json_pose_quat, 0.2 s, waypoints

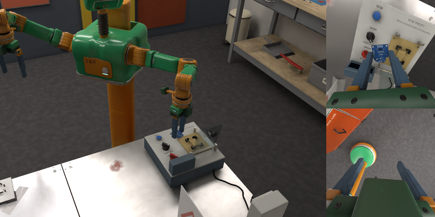R 346 -252 284, 0 0 -100, 0 -100 0, 80. L 318 424 155, 0 -1 -100, -94 34 -1, 37. Camera 1234 626 986, -76 -22 -61, -31 95 4
{"right": {"position": [0.346, -0.252, 0.284], "rotation": [0.000, -1.000, 0.000, 0.001], "gripper": 0.080}, "left": {"position": [0.318, 0.424, 0.155], "rotation": [0.002, 0.575, -0.818, 0.007], "gripper": 0.037}}

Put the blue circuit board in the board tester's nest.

{"right": {"rotation": [0.000, -1.000, 0.000, 0.000]}, "left": {"position": [0.302, 0.443, 0.152], "rotation": [0.000, 0.524, -0.851, 0.002], "gripper": 0.035}}
